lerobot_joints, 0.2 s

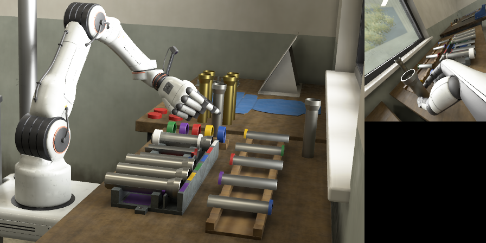R joints -78 27 94 -99 109 161, 438 489 84, 85 23 -47, 26 -97 0, 14, tips 21 41 176, 22 92 178, 10 61 93, -14 58 83, -30 58 75. Torso joints 342. Camera 750 -1450 495, -20 95 -23, 97 22 5
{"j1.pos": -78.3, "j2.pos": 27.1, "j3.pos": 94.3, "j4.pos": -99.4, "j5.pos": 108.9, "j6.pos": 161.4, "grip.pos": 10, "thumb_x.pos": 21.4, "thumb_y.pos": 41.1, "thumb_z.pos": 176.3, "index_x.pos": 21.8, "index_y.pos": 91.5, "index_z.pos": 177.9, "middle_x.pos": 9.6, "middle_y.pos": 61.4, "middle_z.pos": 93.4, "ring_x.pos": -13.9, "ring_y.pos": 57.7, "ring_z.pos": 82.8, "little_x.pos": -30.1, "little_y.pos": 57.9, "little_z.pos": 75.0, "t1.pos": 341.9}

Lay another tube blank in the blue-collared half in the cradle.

{"j1.pos": -78.3, "j2.pos": 26.9, "j3.pos": 94.2, "j4.pos": -99.5, "j5.pos": 109.2, "j6.pos": 160.9, "grip.pos": 0, "thumb_x.pos": 23.4, "thumb_y.pos": 63.2, "thumb_z.pos": 169.8, "index_x.pos": 24.9, "index_y.pos": 70.9, "index_z.pos": 170.9, "middle_x.pos": 9.5, "middle_y.pos": 61.9, "middle_z.pos": 90.5, "ring_x.pos": -14.5, "ring_y.pos": 58.2, "ring_z.pos": 81.4, "little_x.pos": -29.9, "little_y.pos": 58.7, "little_z.pos": 73.1, "t1.pos": 342.0}
